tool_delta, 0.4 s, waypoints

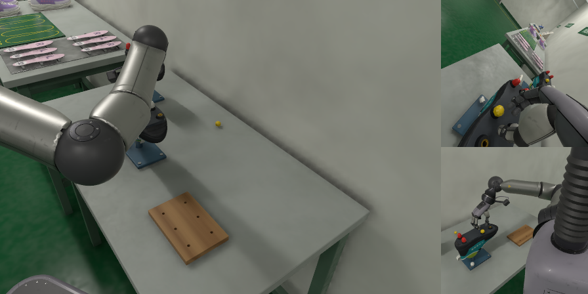R -193 420 730, 0 100 0, -50 0 87, 27, tips 13 20 104, 21 60 105, 5 59 105, -9 34 55. Base. Camera 619, 1 61 80, 100 -2 0

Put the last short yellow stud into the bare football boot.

R436482491501499410501t500500500i500499500m500500500r500500500 B500500500
